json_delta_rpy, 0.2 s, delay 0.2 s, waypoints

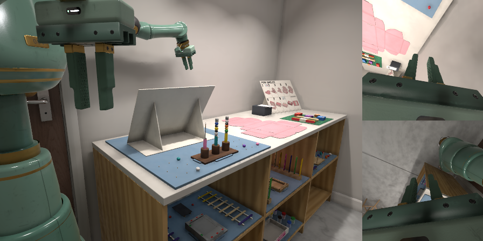R 415 -167 1103, 0 0 -100, -100 -8 0, 26. L 307 831 1167, 15 39 -91, -93 36 0, 22. Base. Camera 608 -412 1142, -26 94 -23, 96 27 0

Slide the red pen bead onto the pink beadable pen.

{"right": {"position": {"x": 2.5, "y": -1.4, "z": -4.0}, "rotation": {"roll": 0.2, "pitch": 0.9, "yaw": 0.0}}, "left": {"position": {"x": 2.5, "y": -1.4, "z": -4.0}, "rotation": {"roll": 0.1, "pitch": 0.1, "yaw": 0.0}}}
